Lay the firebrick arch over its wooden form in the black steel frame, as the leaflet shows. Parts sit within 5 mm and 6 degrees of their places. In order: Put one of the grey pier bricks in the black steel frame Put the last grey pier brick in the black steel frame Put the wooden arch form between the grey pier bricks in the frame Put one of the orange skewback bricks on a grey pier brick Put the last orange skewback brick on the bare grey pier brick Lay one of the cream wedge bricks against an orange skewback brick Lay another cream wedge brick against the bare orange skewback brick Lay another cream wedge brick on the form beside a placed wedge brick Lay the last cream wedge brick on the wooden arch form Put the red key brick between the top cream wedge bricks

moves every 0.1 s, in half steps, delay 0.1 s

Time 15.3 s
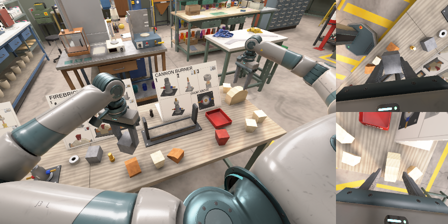C542 R614642462500600500460500592078e673593403 L458626345500600499406500534056e409571277

L587478611502548500500
L577478617502548500500
L569482623502548500500
L561492622502546500500
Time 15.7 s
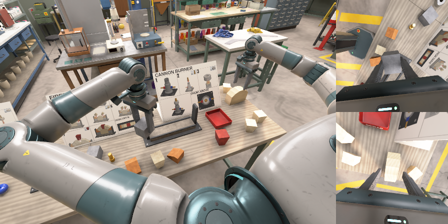C542 R614642462500600500460500592078e673593403 L473624362500600499418500557056e416569301

L551504620502544500500e561500610
L539526606502542500500
L527548588502540500500
L512578560502540500500
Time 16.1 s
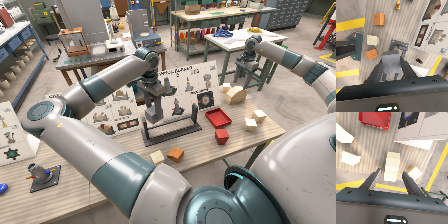C542 R614642462500600500460500592078e673593403 L482625384500600499437501578056e427570322

L498600538502540500500
L482614516502542500500
L472618500502540500500
L468604490502530500500
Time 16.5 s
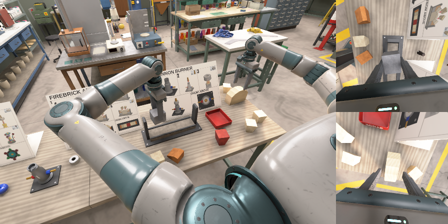C542 R614642462500600500460500592078e673593403 L483638390500600499453501588056e429577325

L472580488502520500500e490542482
L482546490e492522486
L490522494500504500500e498510496
Le500502500
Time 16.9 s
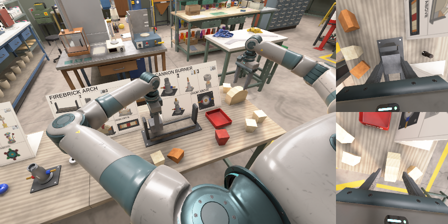C542 R614642462500600500460500592078e673593403 L478653389500600500467500594056e427585321

hold
hold
L500496496
L496502494
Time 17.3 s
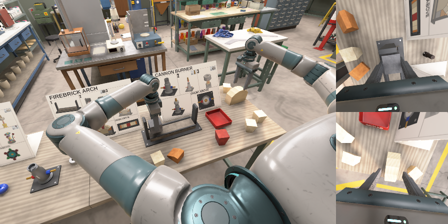C542 R614642462500600499460500592078e673593403 L478654390500600500467500594056e427585321

L490512490
L484520490
L484522490
L486520492
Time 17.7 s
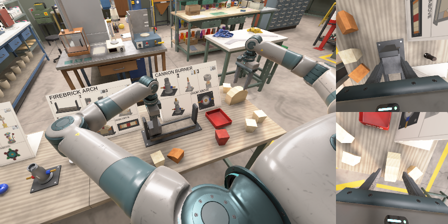C542 R614642462500600499460500592078e673593403 L476657388500600500467500594056e426586320

L492516494
L496512496
hold
hold
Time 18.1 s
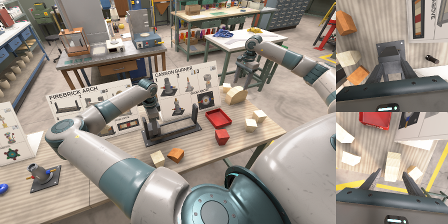C542 R614642462500600499460500592078e673593403 L476659388500600500467500594056e426588319

hold
L498496498
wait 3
L498500496500500500524
hold
L496502496
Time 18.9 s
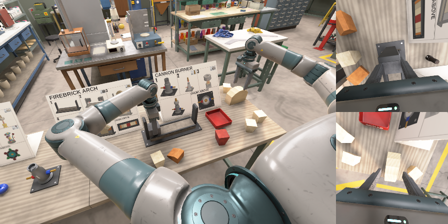C542 R614642462500600499460500592078e673593403 L476659388500600500467500594058e426588319

hold
L500492498
L500472498
L502442498
